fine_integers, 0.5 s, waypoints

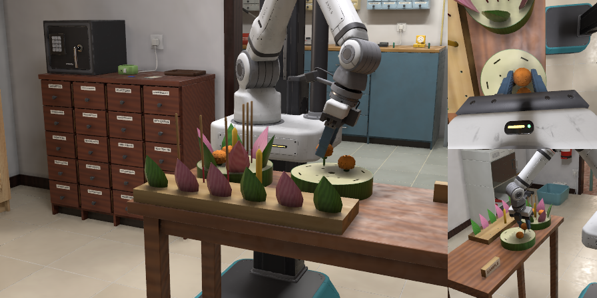R 423 318 86, 1 -32 -95, -100 -3 0, 37. Base. Camera 1652 672 388, -87 -43 -23, -44 90 -1
42320,31819,8579,20731,-20174,3398,3683,0,0,0

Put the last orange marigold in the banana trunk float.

42380,31593,8069,20743,-20182,3403,3282,-1,0,0
